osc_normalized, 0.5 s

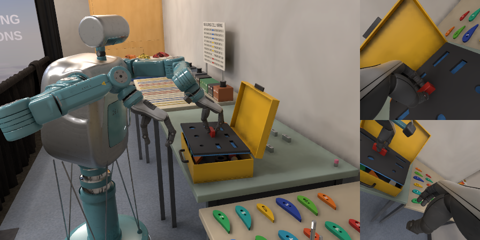R 426 -335 981, 0 0 -100, 100 0 0, 50, tips 15 14 125, 21 80 125, 4 80 125. L 571 -95 930, -4 1 -100, -94 -33 4, 8, tips 15 -35 124, 21 -58 125, 4 -58 125. Base. Camera 684 -1172 1347, -20 92 -33, 98 20 -5

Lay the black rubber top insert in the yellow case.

[0.000, 0.000, 0.000, 0.000, 0.000, 0.000, -0.05, 0.000, 0.000, 0.000, 0.000, 0.000, 0.000, 0.000, 0.000, 0.000, -0.005, -0.001, -0.147, 0.025, -0.019, -0.014, 1.00, 0.000, 0.000, 0.000, 0.000, 0.000, 0.000, 0.000, 0.000, 0.000, 0.000, 0.000, 0.000]
